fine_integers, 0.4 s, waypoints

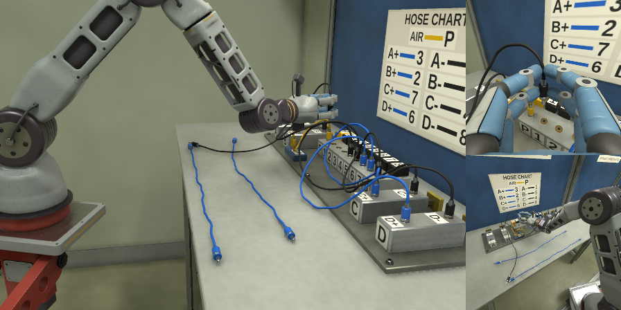R 674 -662 177, 77 -64 -1, -64 -77 6, 1, tips 18 -9 148, 18 9 148, -18 13 146, -18 -13 146. Base. Camera -469 -620 402, 93 18 -32, 19 -98 0
67426,-66163,17684,18285,-6063,17714,116,1822,-863,14771,1842,853,14766,-1842,1252,14596,-1842,-1324,14591,0,0,0

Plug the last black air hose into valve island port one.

68837,-68007,11661,18260,-6069,17722,0,1828,9,14420,1842,-297,14327,-1842,599,14371,-1842,-691,14365,1,-1,0
